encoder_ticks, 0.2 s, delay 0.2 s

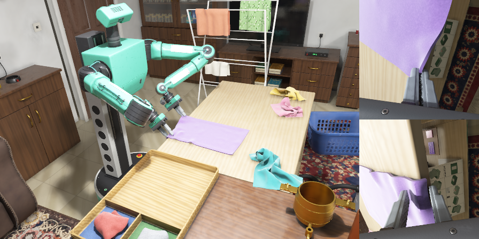R joints 83 20 -129 135 -162 96 41, 415 -88 787, 71 0 -71, -71 0 -71, 31. L joints 85 25 -129 141 19 -95 39, 400 115 806, 67 0 -74, -74 0 -67, 3. Torso joints 587. Base. Camera 1141 -1219 1668, -43 75 -51, 88 46 -7
2993,2276,576,3589,203,3143,2512,31,3019,2336,578,3652,2269,966,2492,3,587,0,0,2048

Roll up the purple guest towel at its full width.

2980,2272,569,3592,191,3155,2520,31,3024,2347,595,3657,2317,993,2478,2,587,0,0,2048
